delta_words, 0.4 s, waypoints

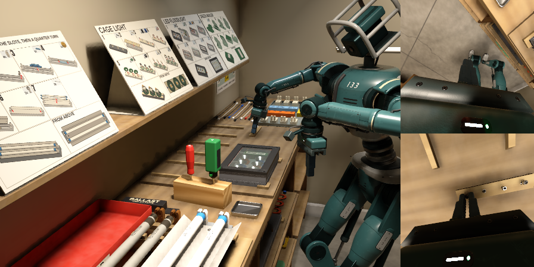R 251 635 2150, -18 98 6, 32 0 95, 9. L 333 534 1328, 1 100 0, -19 1 98, 0. Base. Camera 675, -1 29 96, 100 2 0

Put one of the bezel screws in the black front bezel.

R up 10 near 2 tipaway 0 close 9 L right 1 B500500500
